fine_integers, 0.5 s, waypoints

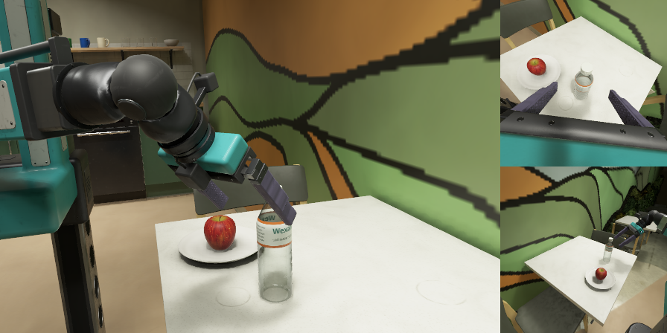R 324 546 915, -40 56 -73, 81 58 1, 128. Camera 883 392 1118, -94 26 -23, 27 96 -4
32386,54567,91508,-11081,-21706,-4451,12772

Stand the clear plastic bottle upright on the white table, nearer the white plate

33667,52794,94519,-11059,-21693,-4420,12772
